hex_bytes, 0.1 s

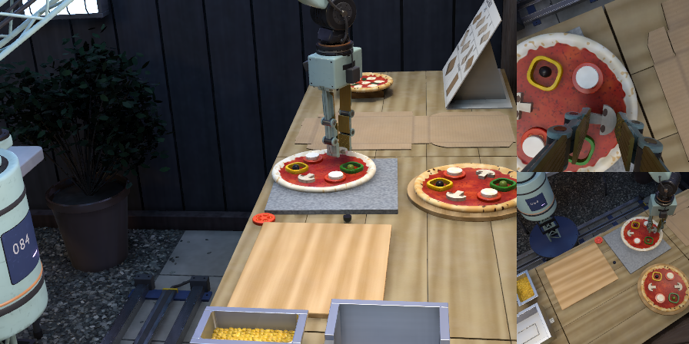R 146 716 1855, 0 100 0, 65 0 76, 40. Camera 780, -3 39 92, 100 8 0

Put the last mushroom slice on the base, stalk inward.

8097FD843800800800CAC
